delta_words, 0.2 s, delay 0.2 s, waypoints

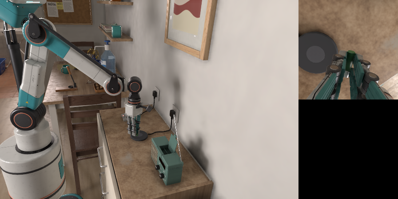R -58 613 937, 0 100 -8, -55 -7 -83, 14. Camera 692, 2 42 91, 100 -4 0

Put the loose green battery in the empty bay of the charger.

R left 5 up 4 away 43 ccw 9 tipleft 1 close 2
